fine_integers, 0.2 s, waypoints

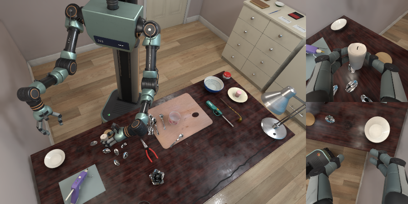R 672 -147 884, 17 30 -94, 87 -50 0, 62, tips 0 -40 146, 12 39 146, -12 39 146. L 638 136 835, 22 -78 -58, -96 -8 -26, 34, tips 0 26 145, 12 -25 146, -12 -25 146. Camera 1046 450 1830, -60 -10 -80, -25 97 7
67177,-14728,88371,-25404,-14665,-4501,6205,0,-4030,14566,1151,3885,14636,-1152,3885,14636,63806,13636,83548,16966,-17896,11261,3383,0,2559,14506,1151,-2523,14617,-1152,-2545,14614

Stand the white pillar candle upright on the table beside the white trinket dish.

67175,-14719,88363,-25403,-14668,-4504,6227,0,-4010,14485,1151,3921,14639,-1152,3921,14639,65465,8289,83278,17644,-15952,11734,1886,0,1358,14170,1151,-1589,14401,-1151,-1609,14393
